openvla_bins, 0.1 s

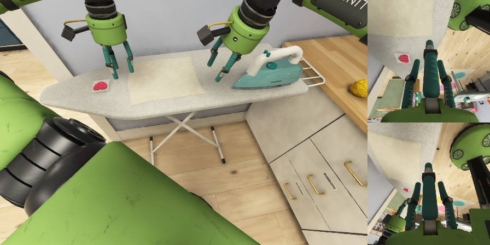R 101 -152 426, -23 37 90, 77 64 -6, 49. L -199 -167 471, -6 61 79, 69 59 -41, 49. Camera 1331, 0 -54 -84

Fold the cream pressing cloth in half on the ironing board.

122 125 145 134 122 133 102 129 135 135 124 132 135 103
